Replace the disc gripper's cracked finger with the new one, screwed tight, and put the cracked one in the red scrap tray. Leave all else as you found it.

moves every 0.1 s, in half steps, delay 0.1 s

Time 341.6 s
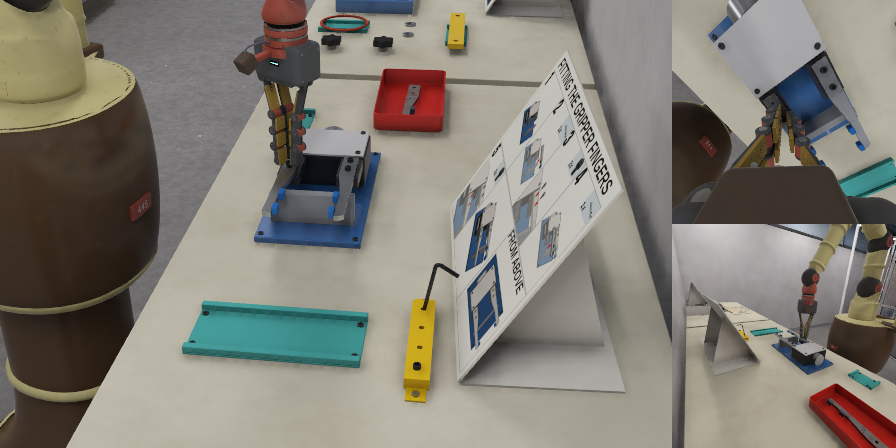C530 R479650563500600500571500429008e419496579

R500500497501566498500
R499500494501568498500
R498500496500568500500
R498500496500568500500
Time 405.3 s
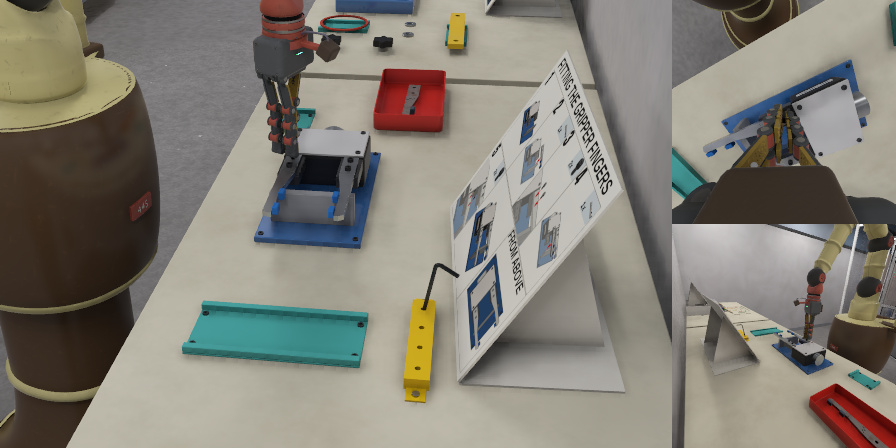C530 R478649571500600499553500585002e418495583

hold
hold
R497498500
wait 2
R498496499500500500511
hold
R500496500
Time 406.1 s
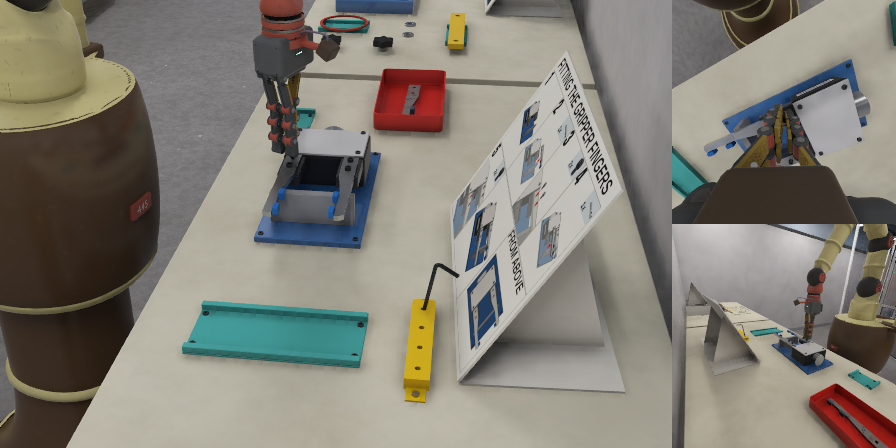C530 R478649570500600499553501585004e418495583

R499498502
hold
hold
hold
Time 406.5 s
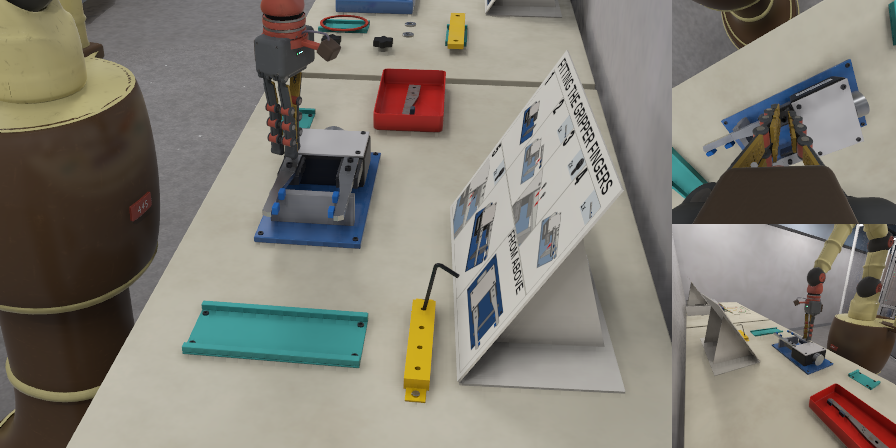C530 R478649571500600499553501585015e418495583

hold
R498496499
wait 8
R498498499
hold
R497500500
R497502500
